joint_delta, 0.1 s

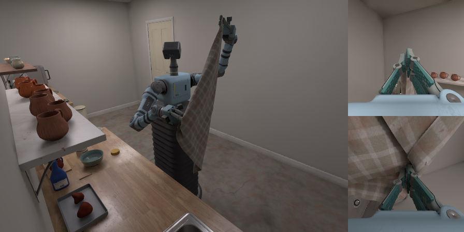R joints 28 50 104 26 -35 135, 583 -431 1349, 99 -7 10, -12 -33 94, 2. L joints 105 -12 52 70 -55 158, 495 -85 1748, 31 -87 38, -94 -34 0, 2. Torso joints 481. Camera 1102 -954 1678, -70 60 -39, 67 74 -4

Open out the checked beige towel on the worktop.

R517513490513484519498 L504501499490494508499
